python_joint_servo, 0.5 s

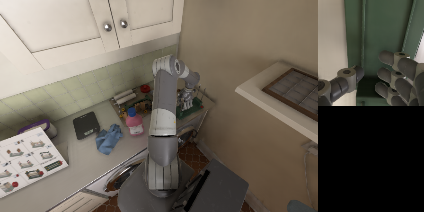R joints 48 58 -31 83 20 67 86, 300 -555 51, 4 14 -99, -95 30 0, 21, tips 0 -24 176, 30 21 178, 0 21 178, -30 19 177. Torso joints 905. Base. Head -49 49. Camera -10 93 861, 43 -49 -76, -75 -66 0
arm.servo_j([0.843, 1.005, -0.547, 1.455, 0.347, 1.167, 1.501])
arm.gripper.move(0.021)
arm.move_thumb(0.000, -0.024, 0.176)
arm.move_index(0.030, 0.021, 0.178)
arm.move_middle(0.000, 0.021, 0.178)
arm.move_ring(-0.030, 0.019, 0.177)
torso.move(0.905)
base.move(0.000, 0.000, 0.000)
head.move(-0.849, 0.860)

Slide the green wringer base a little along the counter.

arm.servo_j([0.806, 0.977, -0.541, 1.525, 0.369, 1.152, 1.520])
arm.move_ring(-0.030, 0.025, 0.179)
base.move(0.000, 0.000, 0.002)
head.move(-0.847, 0.861)
